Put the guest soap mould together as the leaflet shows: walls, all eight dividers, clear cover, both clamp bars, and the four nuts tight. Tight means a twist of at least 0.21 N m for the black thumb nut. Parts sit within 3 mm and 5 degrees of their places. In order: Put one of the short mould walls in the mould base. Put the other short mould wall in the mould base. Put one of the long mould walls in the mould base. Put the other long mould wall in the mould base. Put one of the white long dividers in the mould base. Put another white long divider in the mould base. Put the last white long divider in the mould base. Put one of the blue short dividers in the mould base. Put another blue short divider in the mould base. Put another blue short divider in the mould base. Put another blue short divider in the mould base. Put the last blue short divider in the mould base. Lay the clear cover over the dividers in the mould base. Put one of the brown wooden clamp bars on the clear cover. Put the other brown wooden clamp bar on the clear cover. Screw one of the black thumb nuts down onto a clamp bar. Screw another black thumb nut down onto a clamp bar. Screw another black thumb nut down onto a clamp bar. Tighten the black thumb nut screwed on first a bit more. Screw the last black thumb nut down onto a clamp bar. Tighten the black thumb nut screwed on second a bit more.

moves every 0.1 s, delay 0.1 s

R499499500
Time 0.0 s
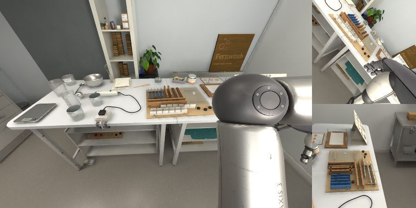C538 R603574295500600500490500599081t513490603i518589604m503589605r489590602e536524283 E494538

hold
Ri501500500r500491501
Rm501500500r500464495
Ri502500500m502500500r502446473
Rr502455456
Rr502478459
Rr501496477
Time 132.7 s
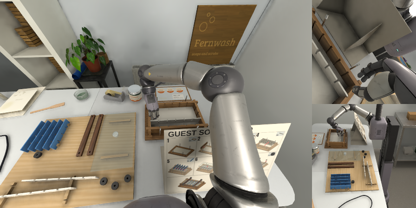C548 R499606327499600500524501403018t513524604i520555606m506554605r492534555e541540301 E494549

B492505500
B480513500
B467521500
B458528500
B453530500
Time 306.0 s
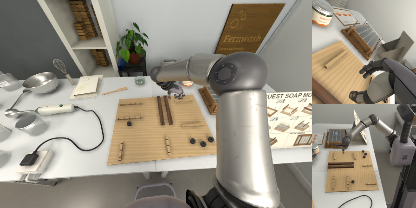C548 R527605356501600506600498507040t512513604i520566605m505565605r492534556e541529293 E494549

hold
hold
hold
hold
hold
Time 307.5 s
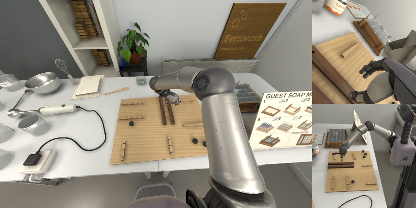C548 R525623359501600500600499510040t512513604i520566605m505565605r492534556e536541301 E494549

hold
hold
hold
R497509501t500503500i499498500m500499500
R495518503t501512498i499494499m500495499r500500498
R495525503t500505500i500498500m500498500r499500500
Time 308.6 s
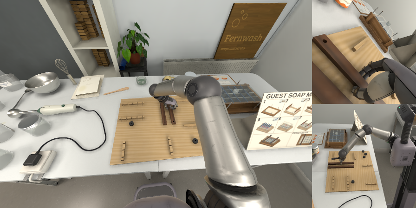C548 R524635360501600500600499510029t513520604i520562606m505561605r492534555e533548304 E494549

Rt499498500
Rt500504500i500494500m500496500
Rt500505500m500495500
Ri500494500m500495500
Rt500505500i500493500m500495500
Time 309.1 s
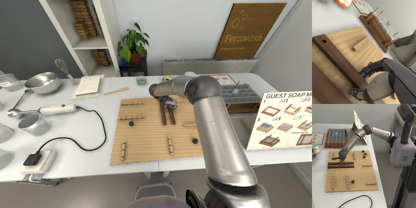C548 R524634360501600500600499510026t513520605i520558606m505558605r492534555e533548304 E494549

Rt500504500i500493500m500495500
Rt499500500i500498500m500495500
R499498499t500504499i500496499m500498499
R499489499t501511497i499493498m500496498r500500499
R499478499t502519495i499491497m499494497r500500497
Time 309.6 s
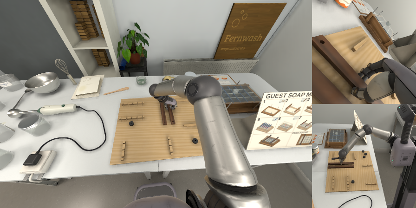C548 R524634360501600500600499510021t513520605i520554606m506554606r492534555e533548304 E494549

R499463498t502521494i499490497m499492497e503477490
R500454498i498489497m499491497e504474488
R502447500r500500498e506472486
R507448502i498488496r500500498e509476487
R520455507r500500498
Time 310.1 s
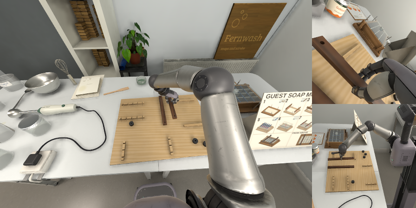C548 R524618360501600500600499510019t513522605i520554606m505554605r492534552e535540301 E494549

R534465512
R548479517500501500500r500500498
R556490520
R560497521500502500500
R560499521r500501498
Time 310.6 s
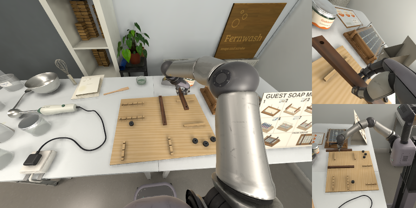C548 R541606367500600500600500509019t513522605i520553606m505554605r492534549e544535298 E494549

R558499520
R554499519500501499500
R545500516
R534499512r499501499
R519499507501501500500
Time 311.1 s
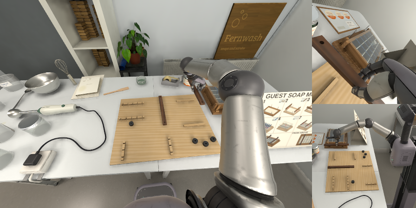C548 R564607375501600499600500507019t513522605i520553606m505554605r492535547e553542300 E494549

hold
hold
hold
B500499500
B500492500
B501479500
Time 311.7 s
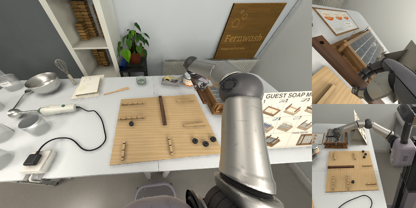C548 R568607377500600500600500506019t513522605i520553606m505554605r491536547e555544301 E494549

B502463500
B503450500
B503441500
B503438500
B503439500
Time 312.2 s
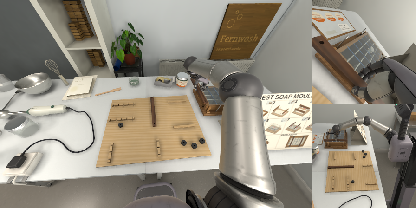C548 R568607377500600500600500506019t513522605i520553606m505554605r491536547e555544301 E494549

B503445501
B502455501
B501469500
R496497498 B501485500
hold
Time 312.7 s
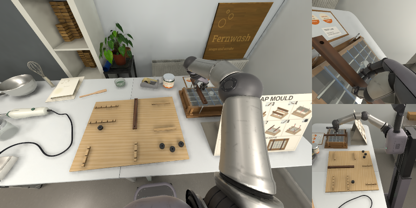C548 R567607377500600500600500506019t513522605i520553606m505554605r491536547e553544301 E494549

hold
hold
hold
hold
hold
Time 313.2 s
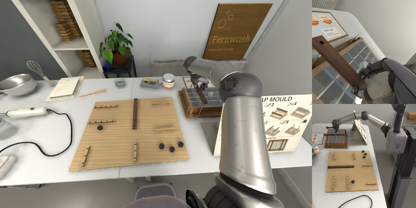C548 R568607377500600500600500506019t513522605i520553606m505554605r491536547e555544301 E494549

hold
hold
hold
hold
R498503498
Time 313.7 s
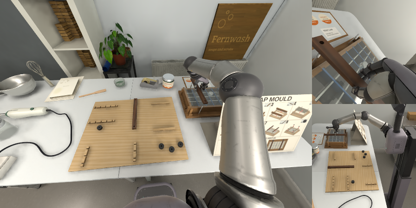C548 R568607377500600500600500506019t513522605i520553606m505554605r491536547e555544301 E494549

R496506497
R495506497
hold
hold
hold
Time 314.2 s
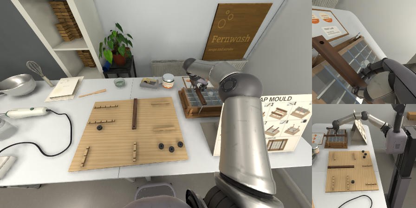C548 R567609376500600500600500506019t513522605i520553606m505554605r491536547e555544301 E494549

R499503495501502500500
R499507491
R499508491501502500500
R499506495
R499506498
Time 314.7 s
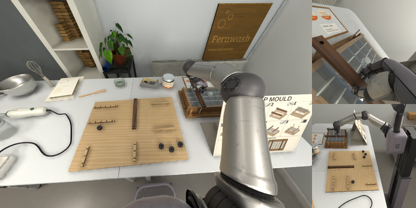C548 R567611374500600501600500504019t513522605i520553606m505554605r491536547e555544301 E494549

R499506499
R499504499
hold
hold
hold
R499505498
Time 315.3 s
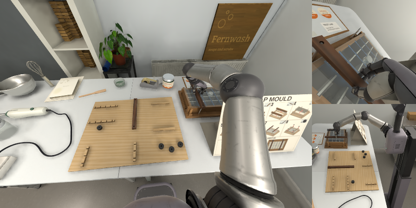C548 R567613374500600501600500504019t513522605i520553606m505554605r491536547e555544301 E494549

R500510499501501499500
R500514499
R500513499
R499508499
hold
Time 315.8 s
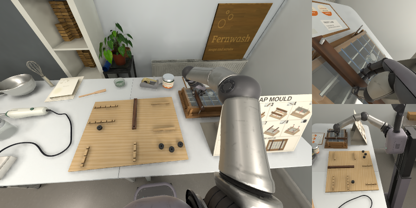C548 R567618374501600502600499503019t513522605i520553606m505554605r491536547e555546302 E494549

hold
Rt501515495i499492497m500494497
Rt500505499i499497499m500498499
Rt500499500i500501500m500501500
R499499499t500498500i500502500m500502500
R499488499t500497500i500503500m500503500
R497476499t500496500i500504500m500504500
R487465496500499500500t500493500i500508500m500507500r500499504
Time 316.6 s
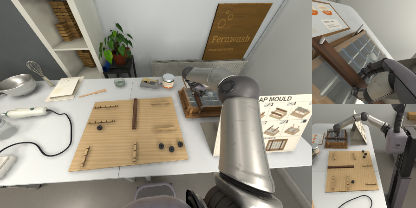C548 R567618374501600501600499503024t512519605i520555606m505556605r491536547e555546302 E494549

R474463491t500497500
R457473485499498500500r500500505
R444486482r501499505
R439495481t500501500
R441498482499499500500i500499500r500499503e473490498
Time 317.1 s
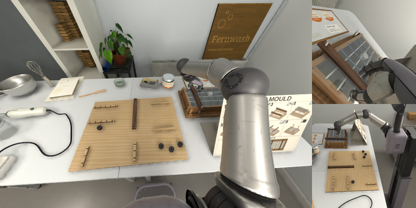C548 R555606371501600501600499505035t512515605i520563606m505563605r491535552e552539299 E494549

R451498485
R462499488499499501500r500500501
R477499492499499501500
hold
hold
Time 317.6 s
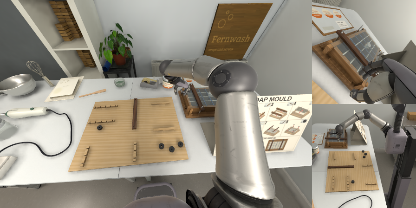C548 R536606365500600500600500506034t513516605i520562606m505563605r492534555e543536298 E494549

hold
B500501500
B500509500
B499522500
B499538500
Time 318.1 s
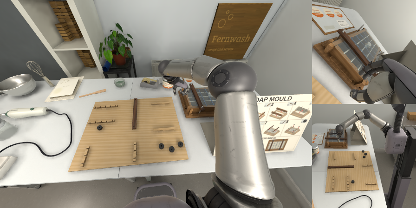C548 R535606365500600500600500507034t513516605i520562606m505563605r492534555e542536298 E494549

B498551500
B498559500
B498560500
B498556500
B499546500
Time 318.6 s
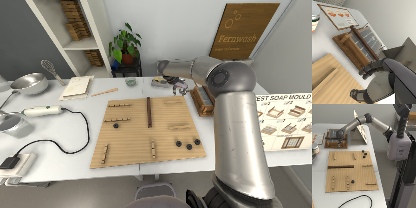C548 R535605365500600500600500507034t513516605i520562606m505563605r492534555e543536298 E494549

B499532500
B500516500
hold
hold
hold
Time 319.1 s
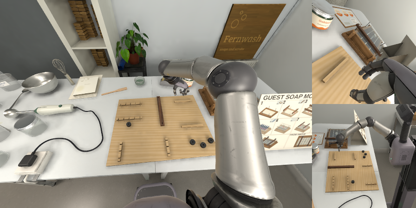C548 R536605365500600500600500507034t513516605i520562606m505563605r492534555e544536298 E494549

hold
hold
hold
hold
hold
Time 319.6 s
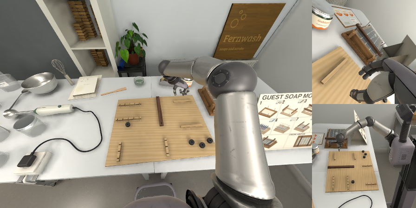C548 R535606365500600500600500507034t513516605i520562606m505563605r492534555e543536298 E494549

R487499495
R473498491500499500500
R456498486
R446499483500498500500
R441503481
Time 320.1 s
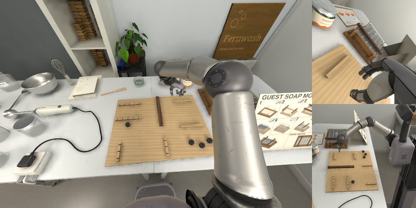C548 R528605362500600500600500507034t513516605i520562606m505563605r492534555e539535298 E494549

R443508481
R454517485500499500500
R467527489
R482535494
R492539497
